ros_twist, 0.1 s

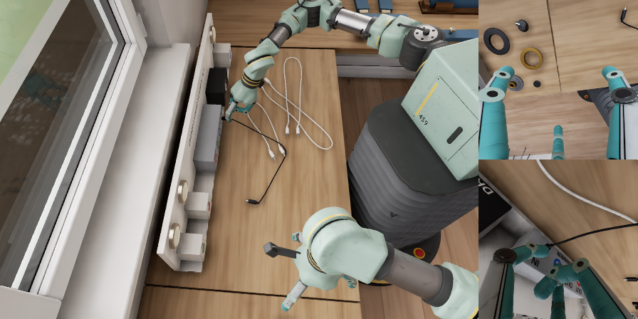R 560 -368 787, 40 5 -91, -5 100 3, 31, tips 0 -25 140, -18 -10 95, -22 12 146. L 561 242 991, 0 0 -100, 0 -100 0, 142, tips 0 82 147, 71 -41 147, -71 -41 147. Base. Camera 716 337 1690, -11 -50 -86, -96 29 -4

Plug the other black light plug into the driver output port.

right_twist: {linear: {x: -0.010, y: 0.197, z: 0.080}, angular: {x: 0.00, y: 0.00, z: 0.00}}
right_gripper: {position: 0.031}
right_thumb: {thumb_x: 0.000, thumb_y: 0.000, thumb_z: 0.000}
right_index: {index_x: 0.000, index_y: 0.000, index_z: 0.000}
right_middle: {middle_x: 0.000, middle_y: 0.000, middle_z: 0.000}
left_twist: {linear: {x: 0.000, y: 0.000, z: 0.000}, angular: {x: 0.00, y: 0.00, z: 0.00}}
left_gripper: {position: 0.142}
left_thumb: {thumb_x: 0.000, thumb_y: 0.000, thumb_z: 0.000}
left_index: {index_x: 0.000, index_y: 0.000, index_z: 0.000}
left_middle: {middle_x: 0.000, middle_y: 0.000, middle_z: 0.000}
cmd_vel: {linear: {x: 0.000, y: 0.000}, angular: {z: 0.00}}
